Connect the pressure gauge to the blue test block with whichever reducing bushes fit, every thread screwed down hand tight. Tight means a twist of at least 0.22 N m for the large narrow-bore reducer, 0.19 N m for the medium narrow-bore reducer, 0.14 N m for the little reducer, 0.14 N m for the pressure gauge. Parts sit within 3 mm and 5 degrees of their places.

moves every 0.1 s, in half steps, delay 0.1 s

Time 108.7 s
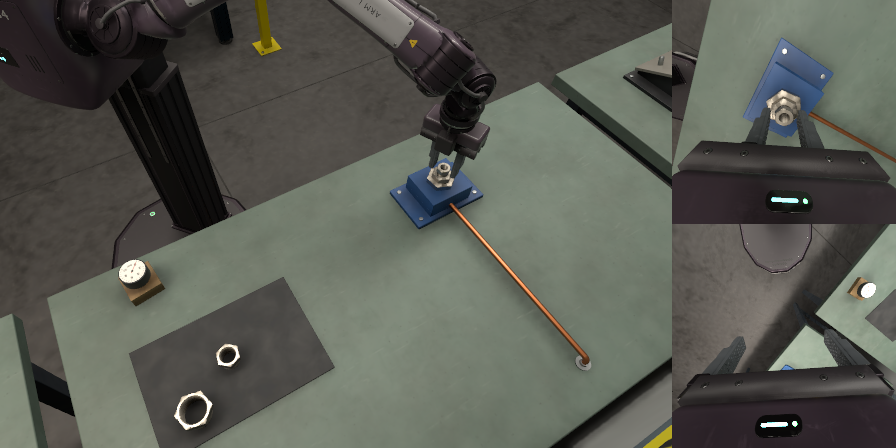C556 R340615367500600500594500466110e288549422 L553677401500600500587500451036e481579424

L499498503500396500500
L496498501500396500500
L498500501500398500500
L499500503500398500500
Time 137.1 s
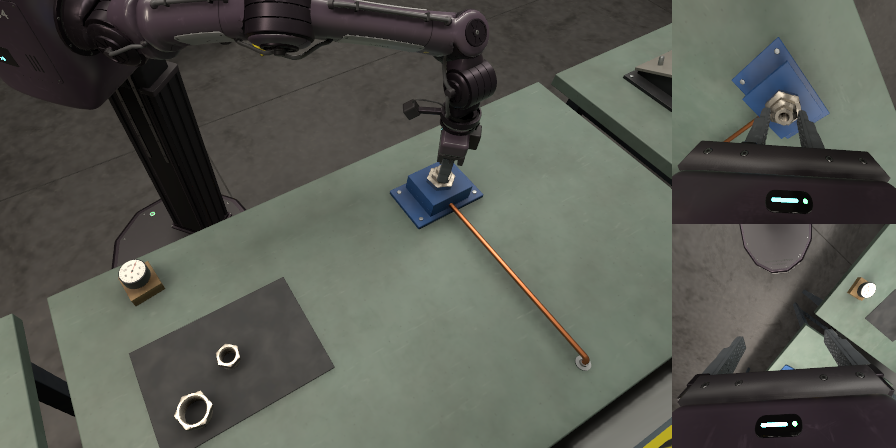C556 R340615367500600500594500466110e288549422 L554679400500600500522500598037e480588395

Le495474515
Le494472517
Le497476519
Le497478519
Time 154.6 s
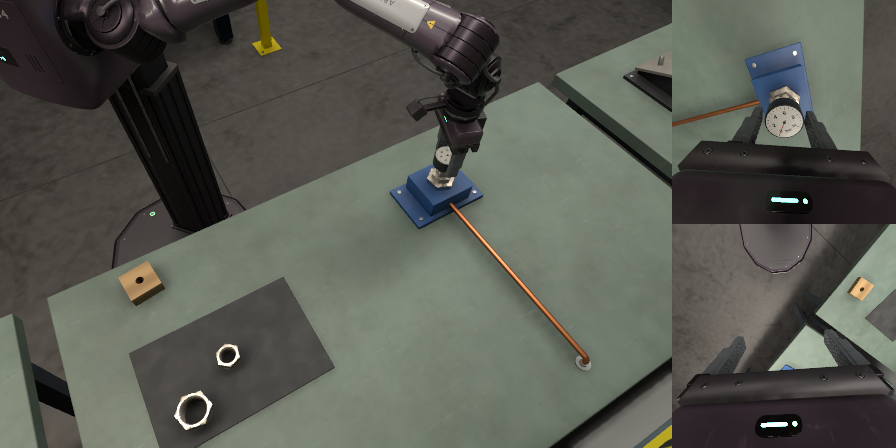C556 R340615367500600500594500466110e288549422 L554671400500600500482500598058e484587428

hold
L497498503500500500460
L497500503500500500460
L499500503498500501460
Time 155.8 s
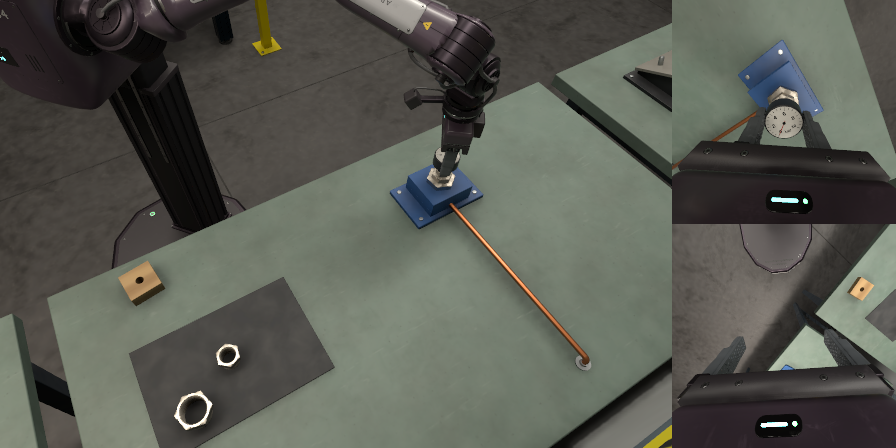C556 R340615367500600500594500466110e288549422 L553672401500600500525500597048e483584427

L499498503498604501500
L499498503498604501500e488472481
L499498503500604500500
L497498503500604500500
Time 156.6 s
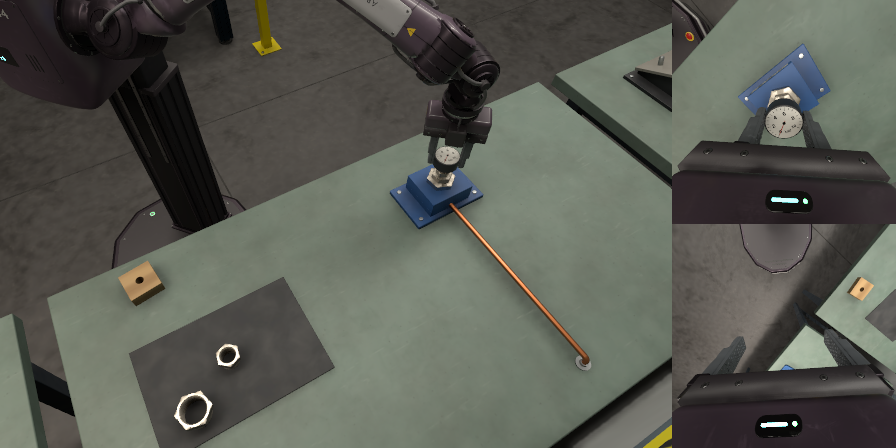C556 R340615367500600500594500466110e288549422 L554672401500600500596500470048e479573421

L497498503501604502500
L497498503501602502500
L497498503500602500500
L497498503502604499500
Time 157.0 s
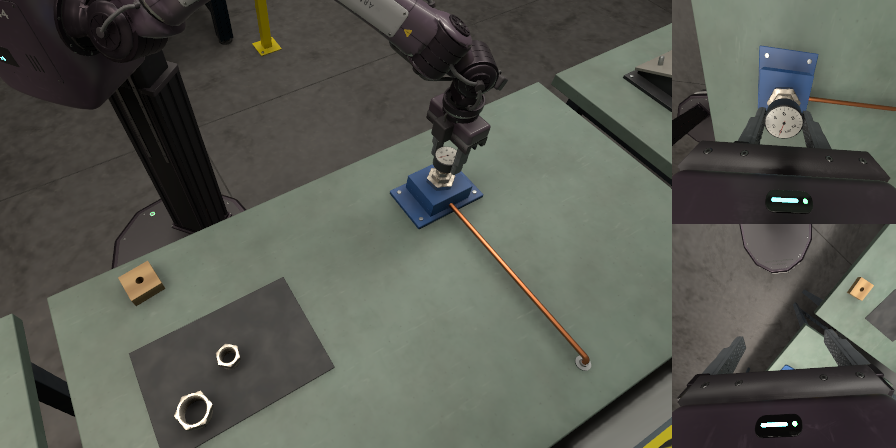C556 R340615367500600500594500466110e288549422 L554672401500600499553499415048e477571417

L497498503502604499500
L497498503501602502500
L497498503502602499500
L497498503502604499500
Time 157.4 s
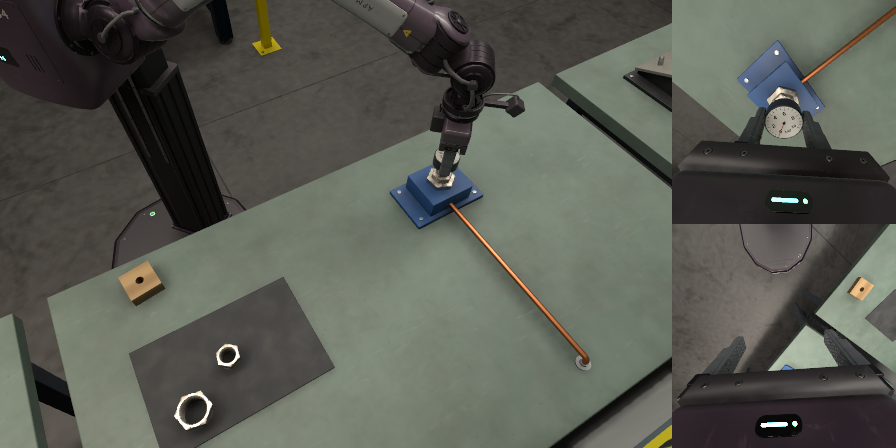C556 R340615367500600500594500466110e288549422 L554672400500600499467499406048e476570412

L497498503502604499500
L497498503502604499500
L498498505502604499500
L498498505500602500500
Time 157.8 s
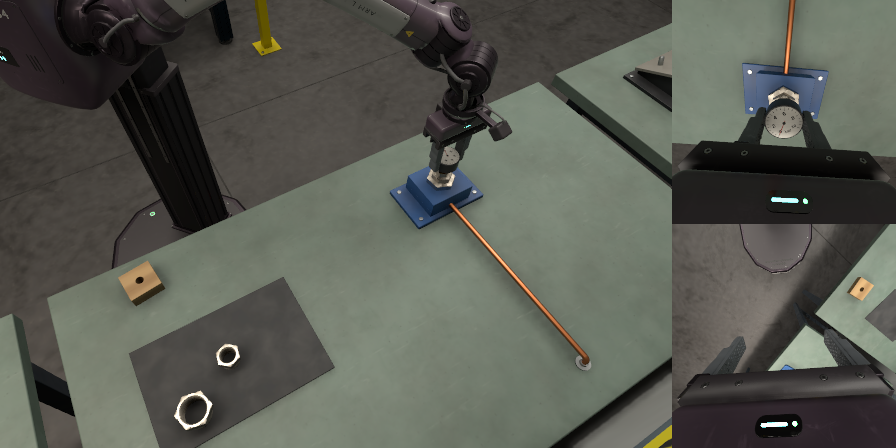C556 R340615367500600500594500466110e288549422 L553672400500600500409500459048e476571406

L498498505502602499500
L498498505502580499500
L497498503500536500500
L497498503500508500500
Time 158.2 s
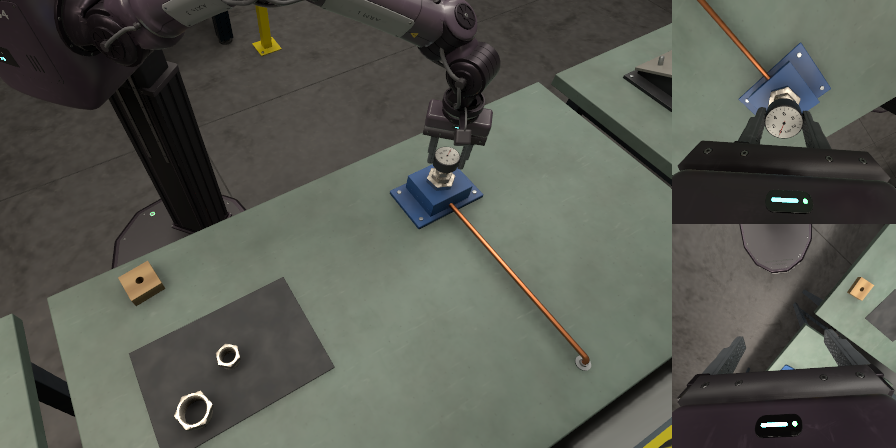C556 R340615367500600500594500466110e288549422 L553672400500600500405500531048e476575402

hold
hold
L498498505500498500510
hold
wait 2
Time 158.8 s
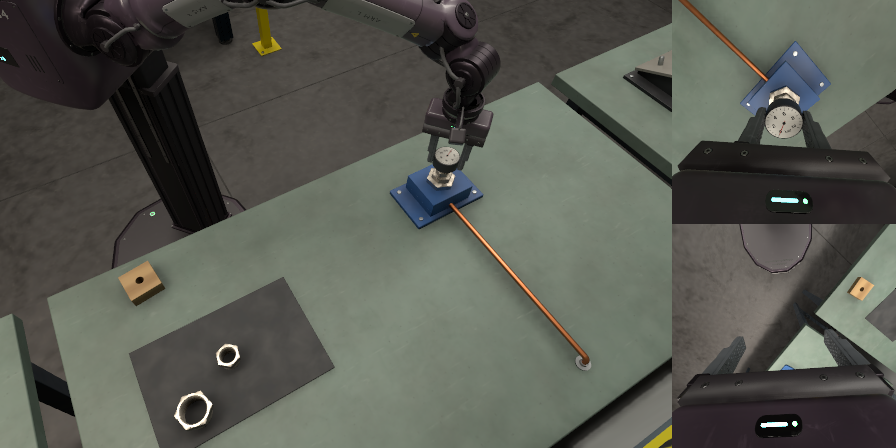C556 R340615367500600500594500466110e288549422 L553672400500600500406500535048e477575402

hold
hold
L500498500500474500500
L500500500500432500500
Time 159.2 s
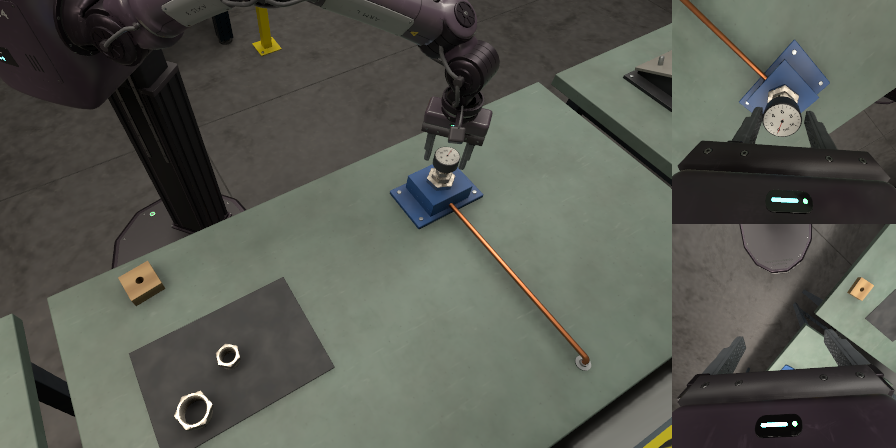C556 R340614367500600500594500466110e288549422 L553672401500600500406500534058e477575402

L500498500499404498500
L499498503499396498500
L499496503500396500500
L499498503500398500500
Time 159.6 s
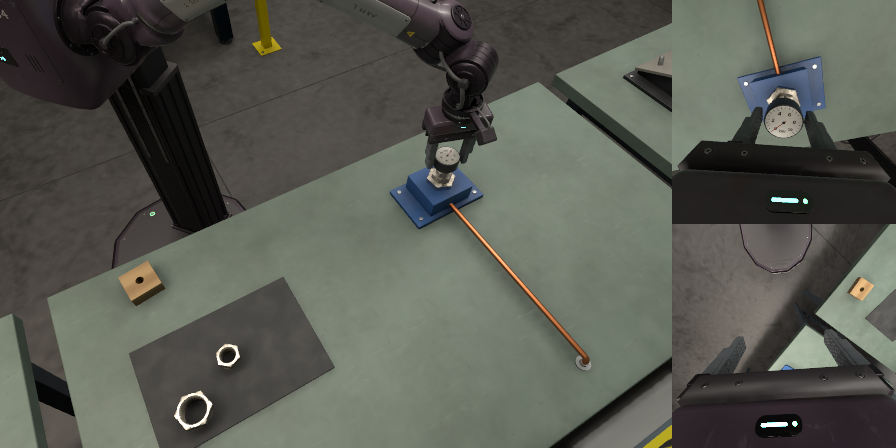C556 R340615367500600500594500466110e288549422 L553672401500600500402500480058e476572406

L499498503502398499500
L499500503500396500500
L499498503500396500500
L497498503500398500500
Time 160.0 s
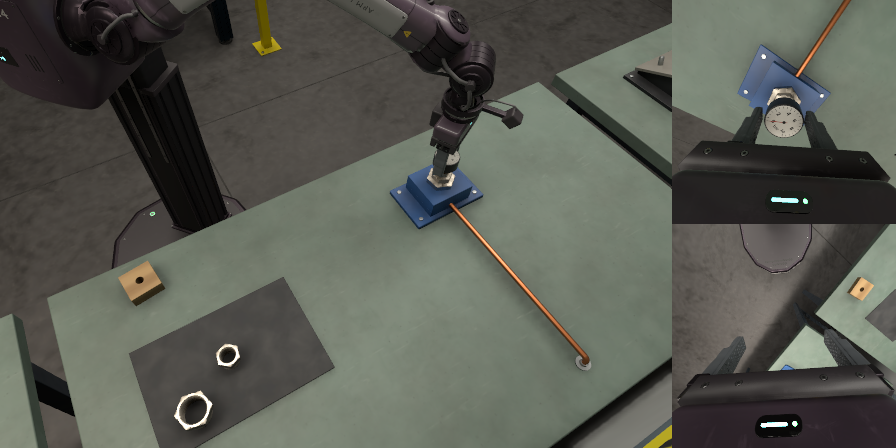C556 R340615367500600500594500466110e288549422 L553672401500600500455500411058e476570411

L499498503500398500500
L498498501502396499500
L499498503502396499500
L499498503500398500500
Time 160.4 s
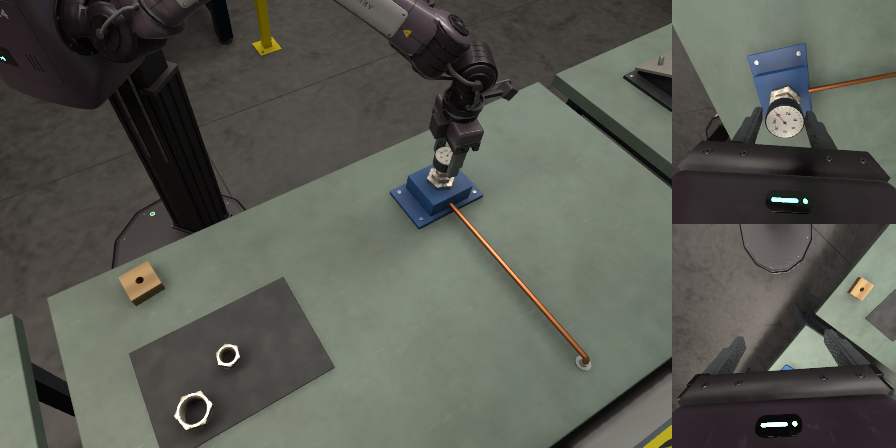C556 R340615367500600500594500466110e288549422 L553672401500600500524500403058e477571416

L499498503500398500500e507512512
L499498503500396500500
L499498503500396500500
L498498501500398500500
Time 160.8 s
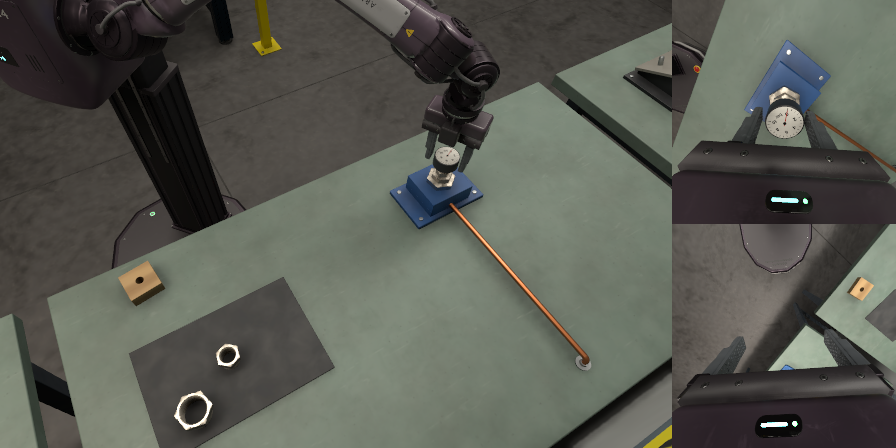C556 R340615367500600500594500466110e288549422 L553672401500600500591500459058e478573420

L499498503502398499500
L499498503500396500500
L499500503500398500500
L499500503500398500500
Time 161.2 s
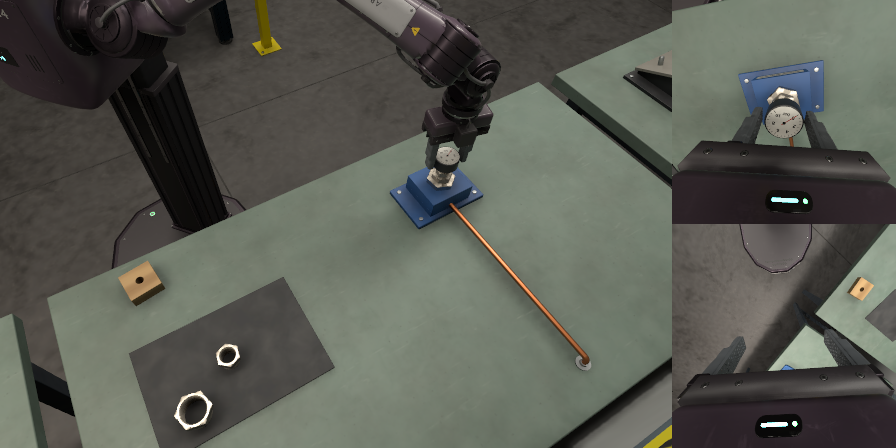C556 R340615367500600500594500466110e288549422 L553672401500600500596500528058e481577425

L498498501500396500500
L496498501500396500500
L497498503500398500500
L499498503500398500500
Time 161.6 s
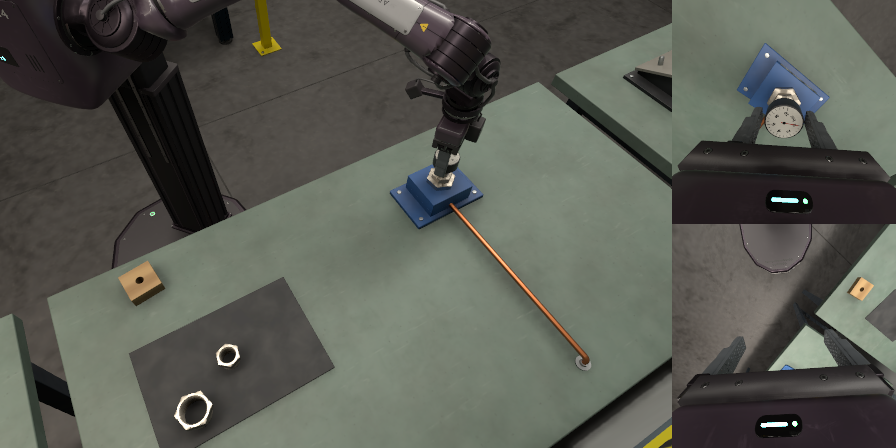C556 R340615367500600500594500466110e288549422 L553672401500600500546500589058e483583428

L499498503500422500500
L497500503500464500500
hold
L499498503500500500500
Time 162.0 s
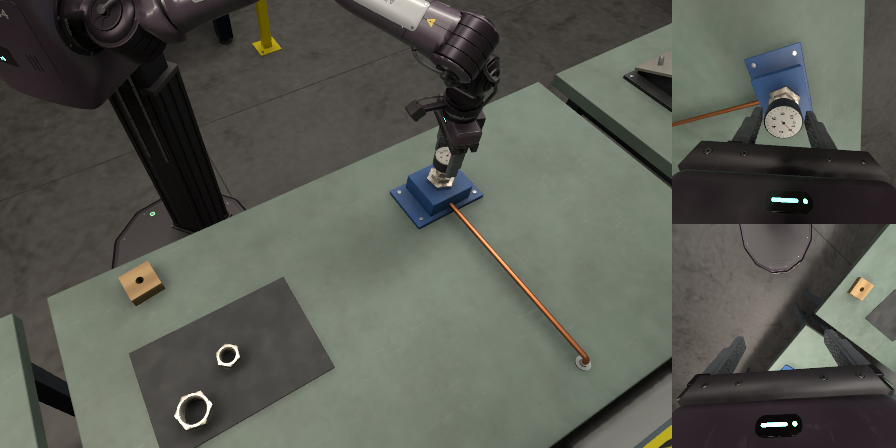C556 R340615367500600500594500466110e288549422 L553672401500600500482500598058e485588429

hold
hold
L499498503500500500460
L497498503500500500460
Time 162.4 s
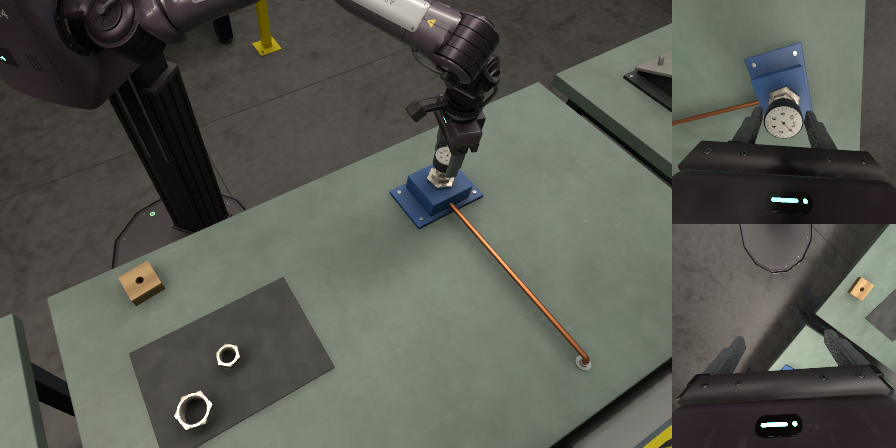C556 R340615367500600500594500466110e288549422 L553672401500600500482500598058e485588429

L496498501498500501460
hold
L499498503500500500460
L499498503500500500490
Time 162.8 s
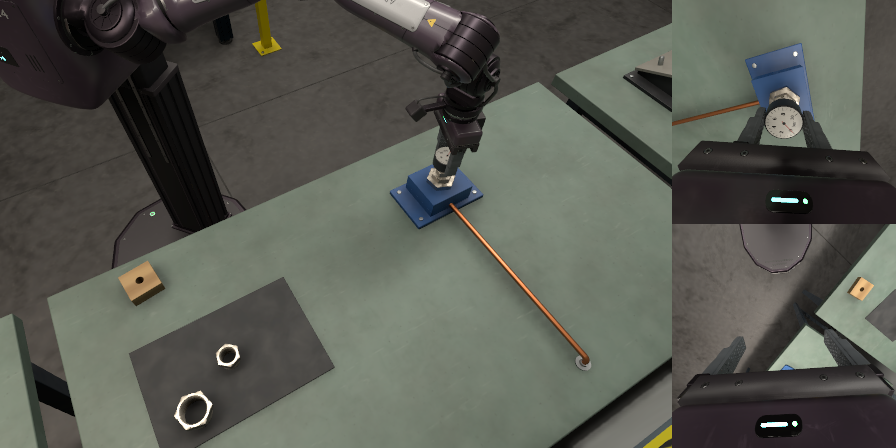C556 R340615367500600500594500466110e288549422 L553672401500600500482500598049e485588429

L499498503500524500490e495490493
L499498503499566498490
L499498503500596500500
L499498503500604500500
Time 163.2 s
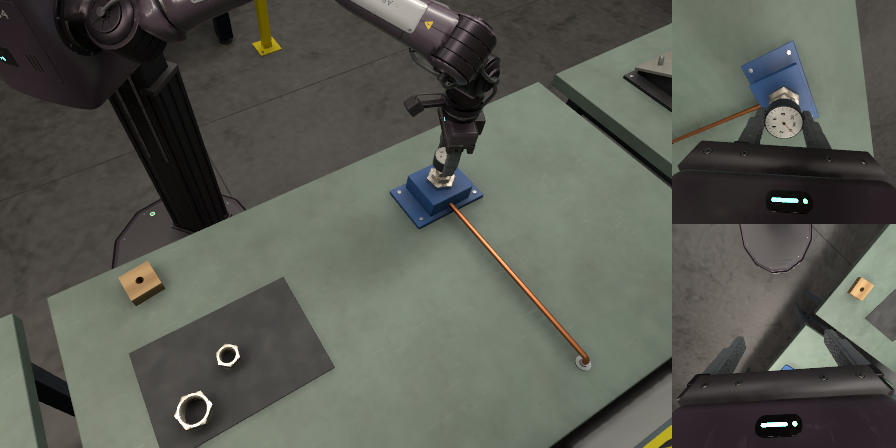C556 R340615367500600500594500466110e288549422 L553672401500600500506500600048e484585428

L499498503499604498500
L499498503500602500500
L499498503500604500500
L499498503500604500500
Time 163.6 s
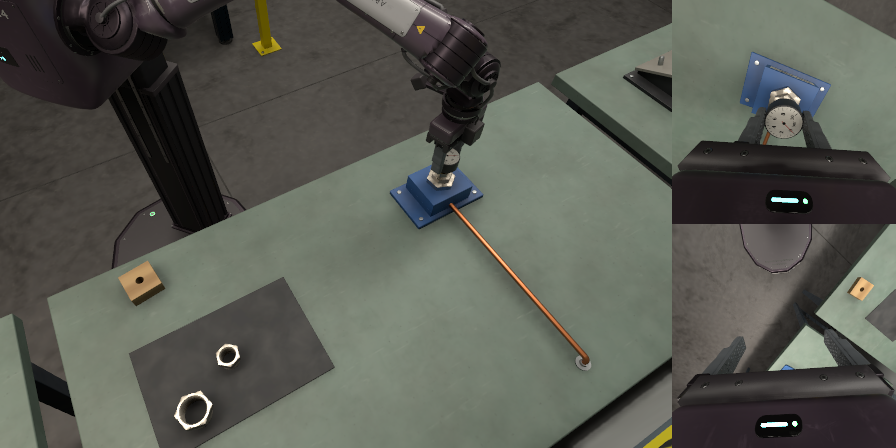C556 R340615367500600500594500466110e288549422 L553672401500600500569500572048e482580426

L498498501500604500500
L498498501500602500500
L498498501500602500500
L496498501500604500500
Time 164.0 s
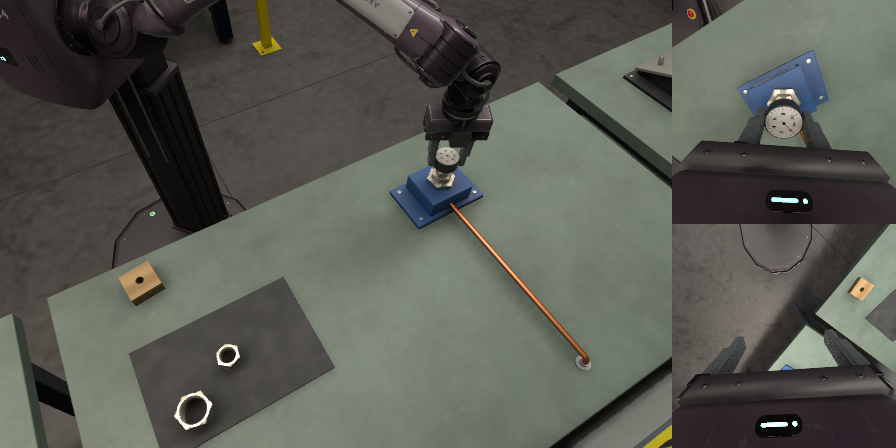C556 R340615367500600500594500466110e288549422 L553672401500600500600500500048e480575422

L496498501500604500500e493486471
L496498501501604502500
L496498501501604502500
L496498501500602500500
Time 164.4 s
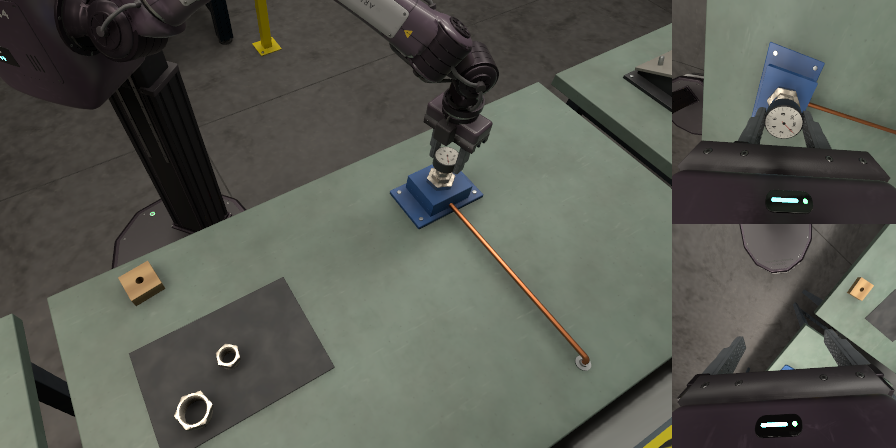C556 R340615367500600500594500466110e288549422 L554672401500600500561500421048e477571417

L497498503500602500500
L497498503501604502500
L497498503501604502500
L497498503500602500500
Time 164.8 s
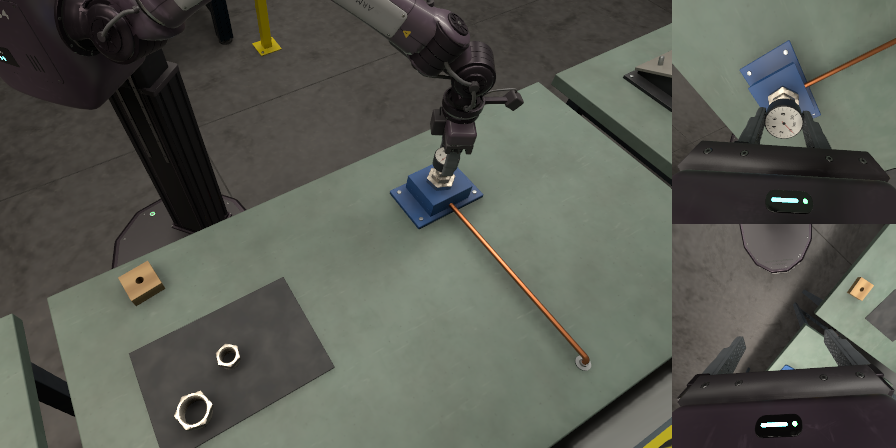C556 R340615367500600500594500466110e288549422 L554672400500600500486500401048e476570413

L497498503500602500500
L497498503501604502500
L497498503502604499500
L497498503500602500500
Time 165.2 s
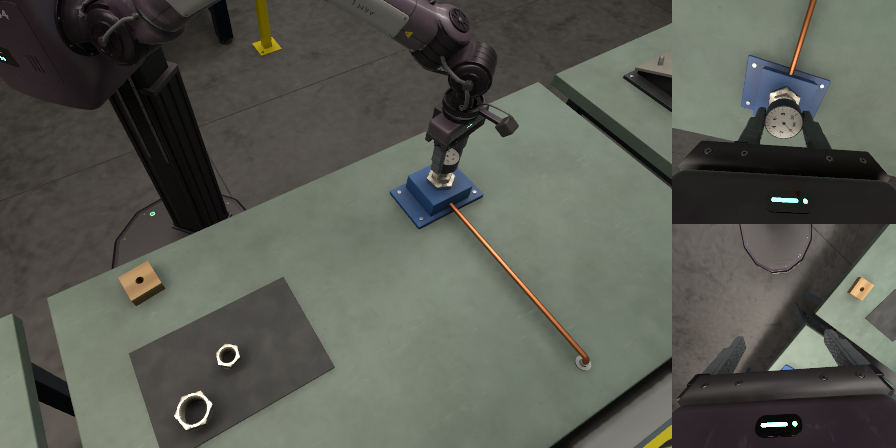C556 R340615367500600500594500466110e288549422 L554672400500600499419500442048e476571408

L497498503500602500500
L497498503502604499500
L498498505502580499500
L498498505500536500500
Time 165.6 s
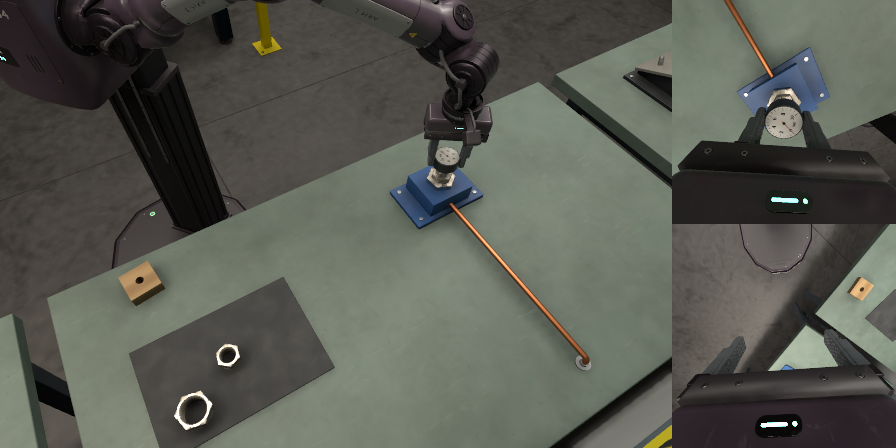C556 R340615367500600500594500466110e288549422 L553672400500600500402500518048e476574402

hold
hold
L497498503500498500510
hold
hold
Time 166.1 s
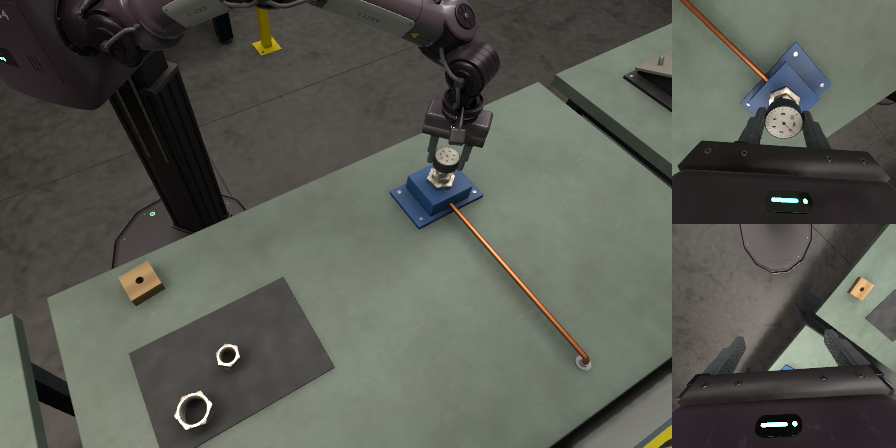C556 R340615367500600500594500466110e288549423 L553672400500600499406500534048e477575402

hold
hold
L501498502
L503498501500492500500
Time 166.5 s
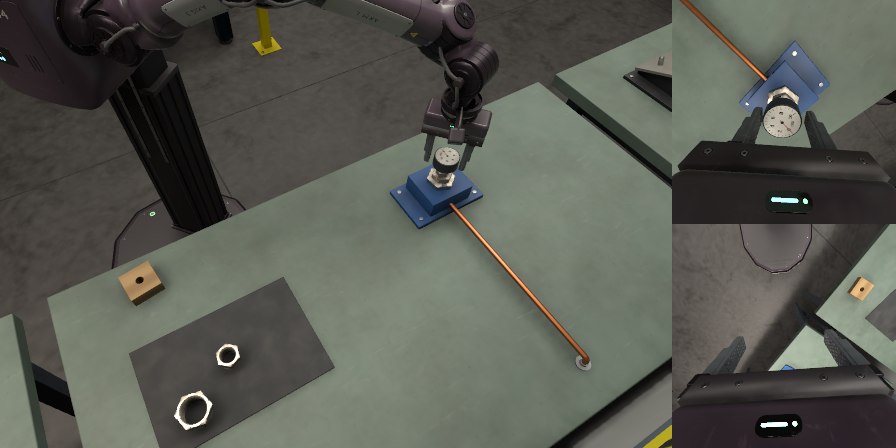C556 R340615367500600500594500466110e288549422 L553672401500600500406500534058e476575402

L501498502500456500500
L499498503500416500500
L497498503500398500500
L497498503500396500500
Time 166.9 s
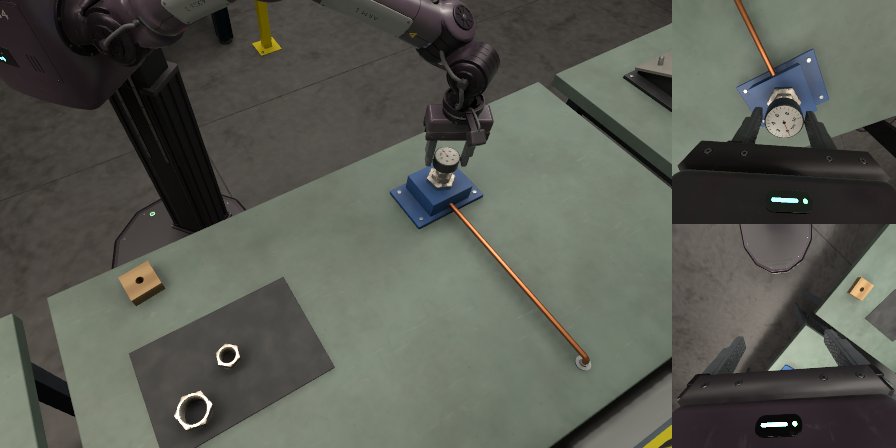C556 R340615367500600500594500466110e288549422 L553672401500600500400499490058e476574404

L499498503502398499500
L499498503502398499500
L499498503499396498500
L499498503499396498500
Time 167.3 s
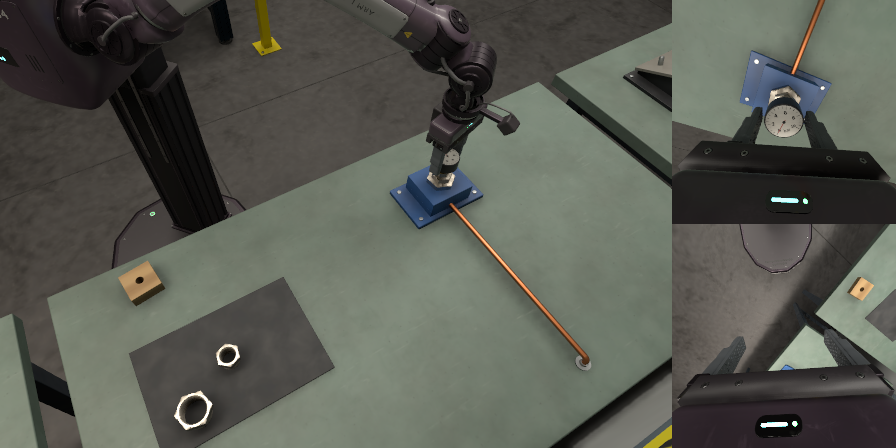C556 R340615367500600500594500466110e288549422 L553672401500600500438500421058e476571409

L499498503500396500500
L498498501500398500500
L499498503500398500500
L499498503500396500500
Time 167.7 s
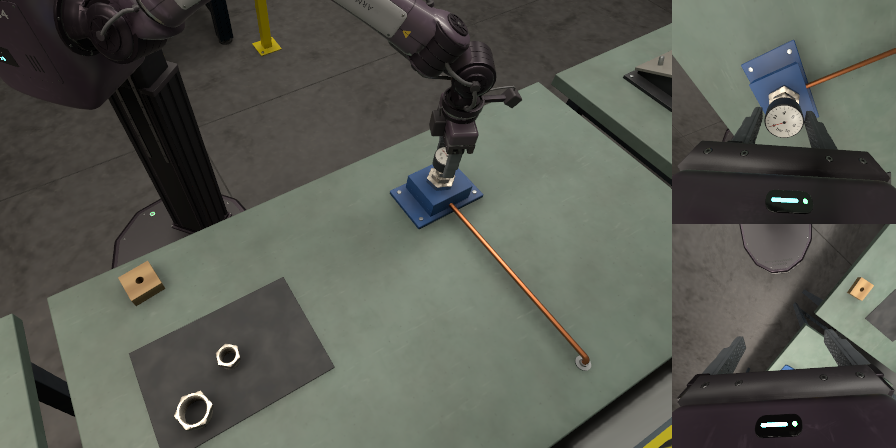C556 R340615367500600500594500466110e288549422 L553672400500600499514499401058e476570414

L499498503500396500500
L499498503502398499500
L499498503502398499500
L499498503500396500500e510516509
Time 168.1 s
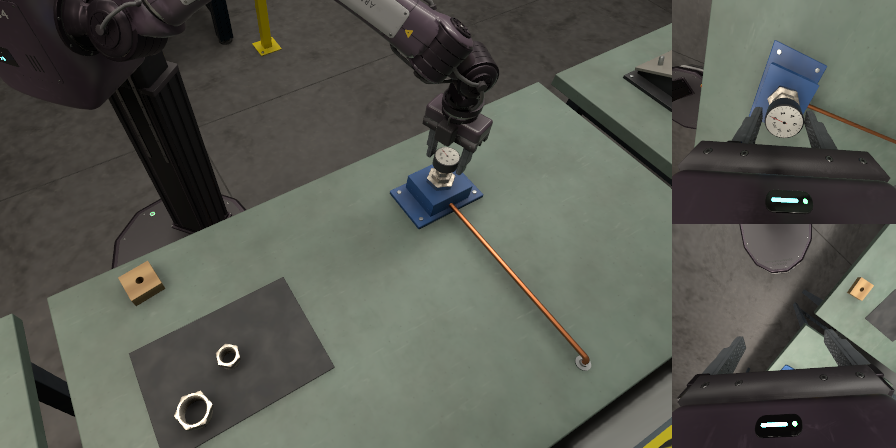C556 R340615367500600500594500466110e288549422 L553672401500600500581500441058e478572419

L499498503500396500500
L499498503500398500500
L498498501500398500500
L499498503500396500500
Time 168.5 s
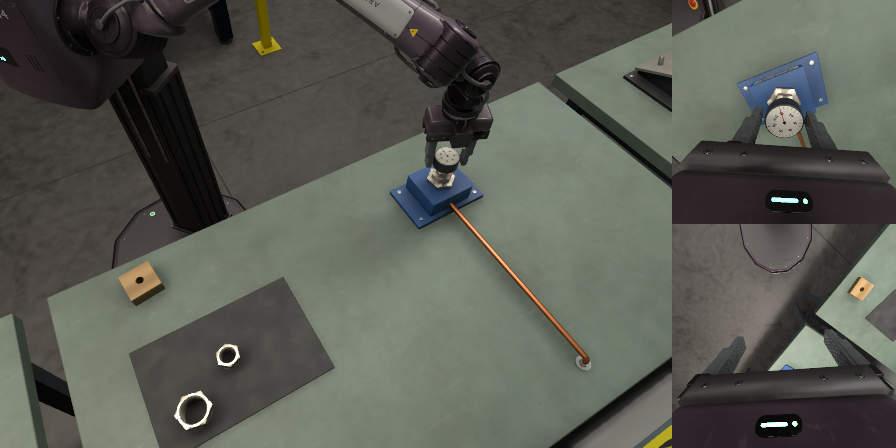C556 R340615367500600500594500466110e288549422 L553672401500600500598500518058e480576423

L498500501500396500500
L497500503500398500500
L497498503500398500500
L499498503500398500500
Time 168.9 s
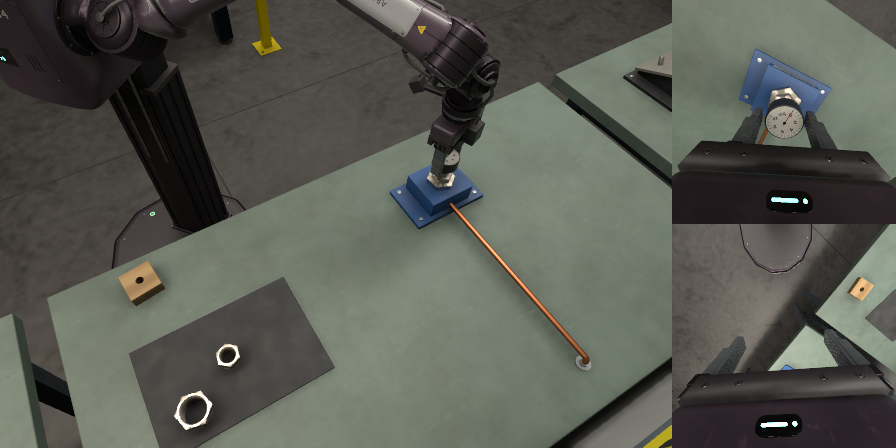C556 R340615367500600500594500466110e288549422 L553672401500600500555500583058e482581427

L498498501500398500500
L497498503500404500500
L497498503500440500500
hold
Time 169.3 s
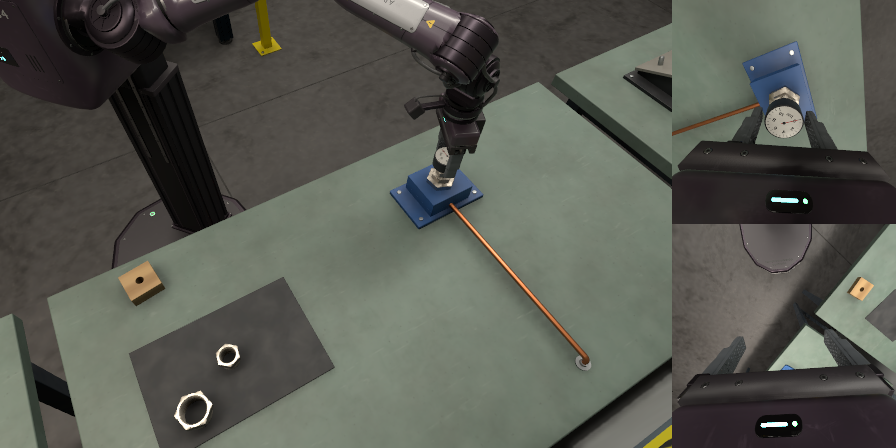C556 R340615367500600500594500466110e288549422 L553672401500600500485500599058e484587429

hold
hold
L499498503500500500460
L499498503500500500460
L499500503498500501460
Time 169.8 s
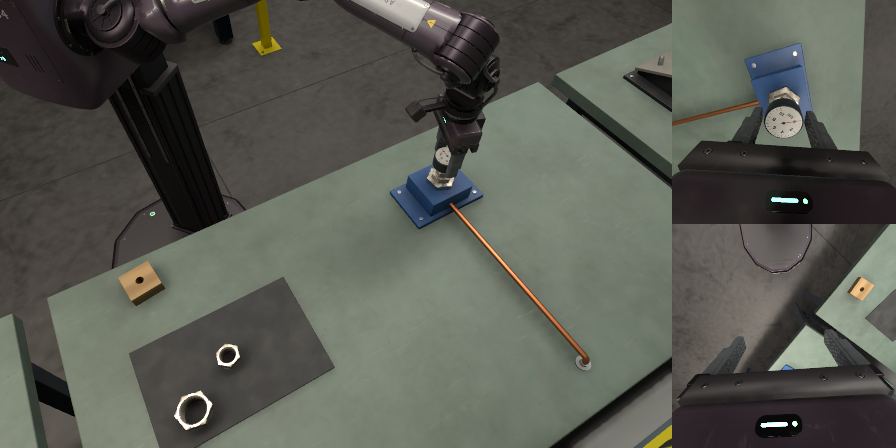C556 R340615367500600500594500466110e288549422 L553672401500600500482500598058e485588429

hold
L497498503500500500460
L497498503499500498490
L499498503499524498490e498490494
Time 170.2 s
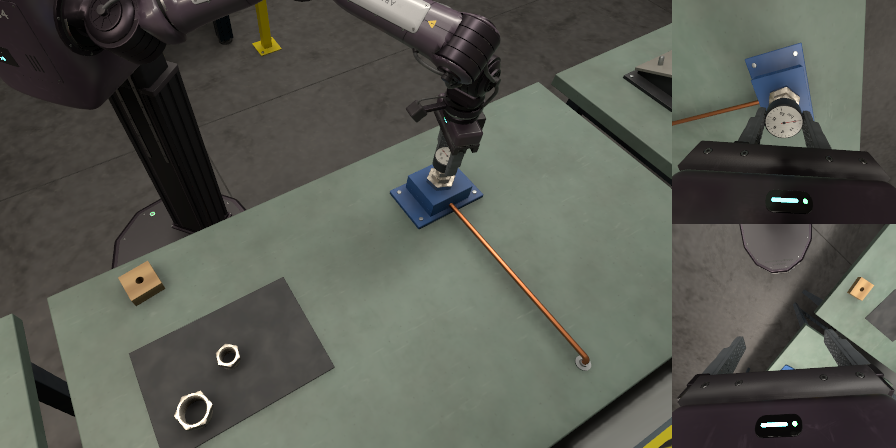C556 R340615367500600500594500466110e288549422 L553672401500600500482500598048e485588428

L499498503500568500490
L499498503500596500500
L499498503500602500500
L499498503500604500500
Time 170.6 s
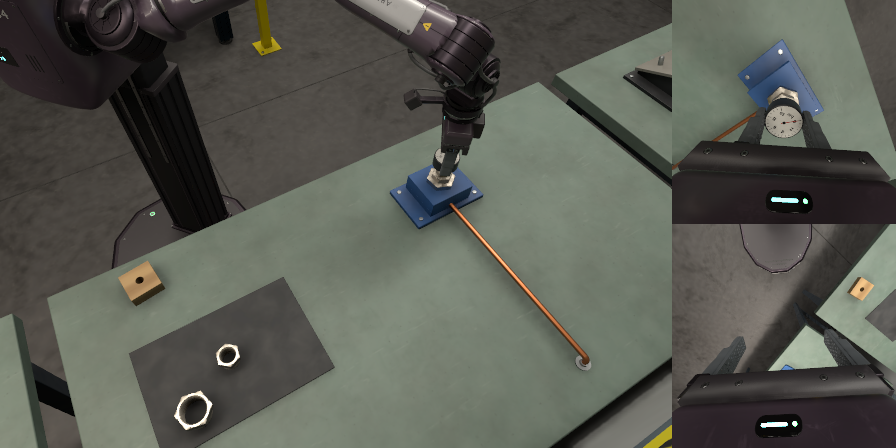C556 R340615367500600500594500466110e288549422 L553672401500600500516500599048e483584427

L499498503500604500500
L499498503500604500500
L499498503500604500500
L499498503500602500500
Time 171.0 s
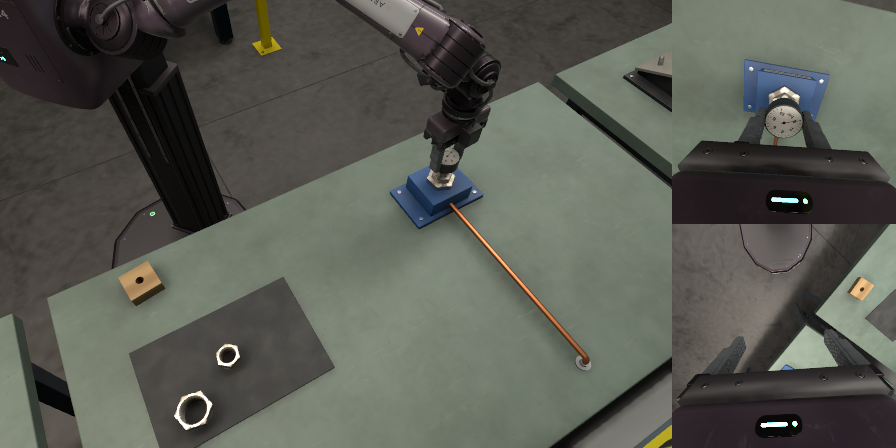C556 R340615367500600500594500466110e288549422 L553672401500600500588500548048e481579425

L499498503500602500500
L499498503500604500500
L499498503500604500500
L499498503500604500500e490484469
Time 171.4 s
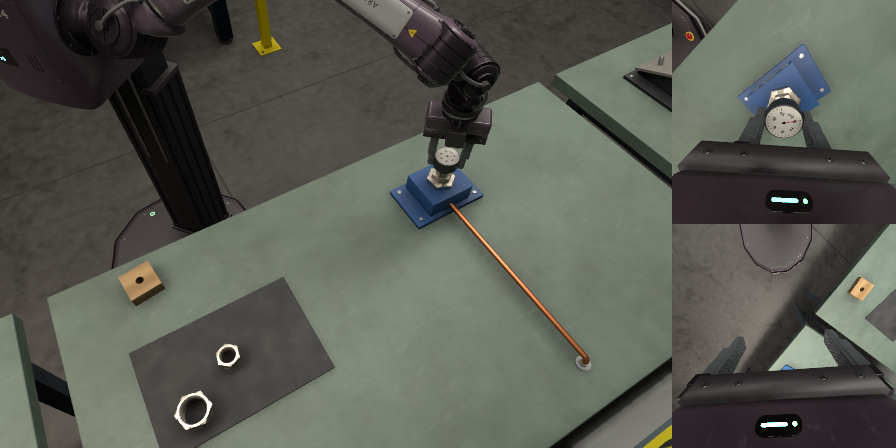C556 R340615367500600500594500466110e288549422 L554672401500600500595500470048e479574422

L499498503500602500500
L499498503500602500500
L499498503500604500500
L497498503500604500500
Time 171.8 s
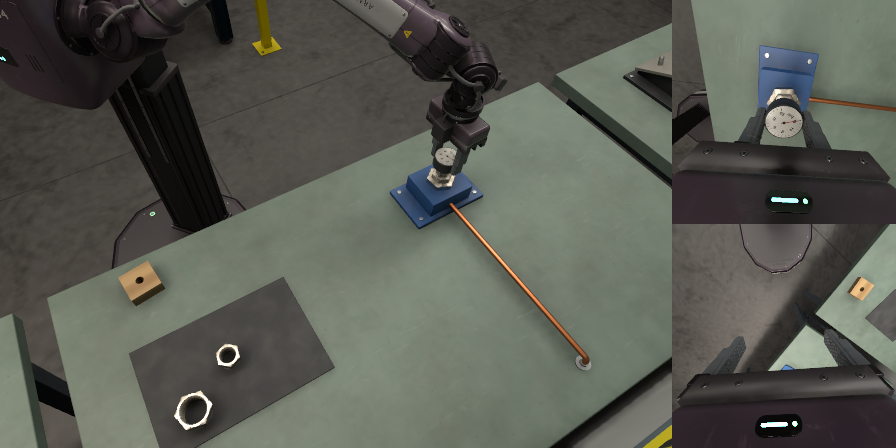C556 R340615367500600500594500466110e288549422 L554672401500600499545499411048e477571416

L497498503502604499500
L499498503502602499500
L499498503500602500500
L499498503500604500500
